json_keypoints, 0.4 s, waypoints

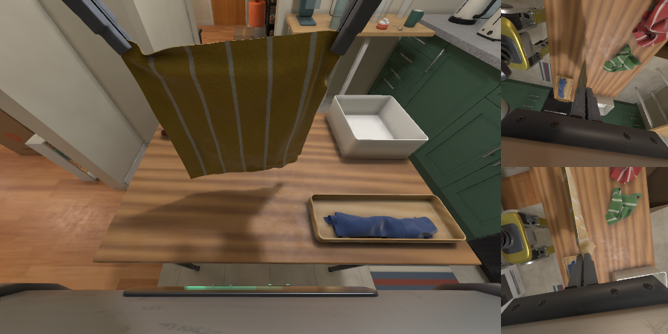R 391 -126 1251, 0 26 -97, 100 0 0, 2. L 391 182 1252, 0 -42 -91, 100 0 0, 2. Base. Head 0 54. Camera 113 0 1338, 58 0 -81, 0 -100 0
{"right": {"points": [390.9, -157.1, 1366.8, 379.8, -125.7, 1251.0, 401.6, -125.7, 1250.9]}, "left": {"points": [390.5, 232.2, 1360.8, 401.7, 182.1, 1251.8, 379.9, 182.2, 1251.7]}, "base": [0.0, 0.0, 0.000], "head": [0.000, 0.948]}

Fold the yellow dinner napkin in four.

{"right": {"points": [390.8, -157.9, 1367.9, 379.1, -126.5, 1252.1, 402.1, -126.5, 1252.0]}, "left": {"points": [390.6, 232.3, 1360.3, 402.1, 181.7, 1251.5, 379.2, 181.8, 1251.4]}}
